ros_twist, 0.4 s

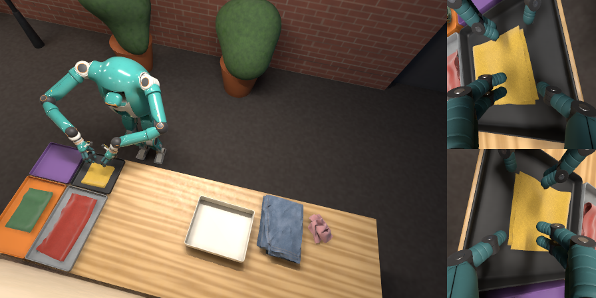R 534 -56 873, 33 46 -83, 87 19 46, 43, tips 0 -31 145, 12 29 147, -12 29 146. L 531 48 873, 33 -46 -83, -87 20 -45, 43, tips 0 31 145, 12 -29 147, -12 -29 147. Base. Camera 1102 944 2483, -48 -6 -87, -23 97 5

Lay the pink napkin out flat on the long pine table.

right_twist: {linear: {x: -0.002, y: 0.000, z: 0.015}, angular: {x: 0.00, y: 0.00, z: 0.00}}
right_gripper: {position: 0.043}
right_thumb: {thumb_x: 0.000, thumb_y: 0.000, thumb_z: 0.000}
right_index: {index_x: 0.000, index_y: 0.000, index_z: 0.000}
right_middle: {middle_x: 0.000, middle_y: 0.000, middle_z: 0.000}
left_twist: {linear: {x: -0.001, y: 0.001, z: 0.013}, angular: {x: 0.00, y: 0.00, z: 0.00}}
left_gripper: {position: 0.043}
left_thumb: {thumb_x: 0.000, thumb_y: 0.000, thumb_z: 0.000}
left_index: {index_x: 0.000, index_y: 0.000, index_z: 0.000}
left_middle: {middle_x: 0.000, middle_y: 0.000, middle_z: 0.000}
cmd_vel: {linear: {x: 0.000, y: 0.000}, angular: {z: 0.000}}
